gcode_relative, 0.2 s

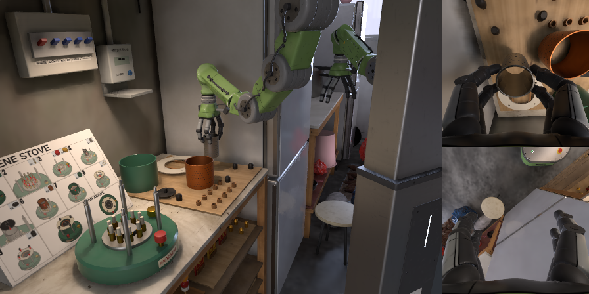R 466 -296 270, 0 0 -100, 0 100 0, 126, tips 18 -74 147, 18 74 147, -18 74 147, -18 -74 147. L 566 270 151, 1 0 -100, -57 82 0, 47, tips 19 31 146, 18 -31 146, -18 -31 146, -18 30 146. Base. Camera -591 726 542, 87 -37 -33, -41 -91 -4

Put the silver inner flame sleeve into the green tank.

T2 G91 G1 X-7.5 Y25.0 Z26.1 A0.0 B0.0 C0.0 S31.7
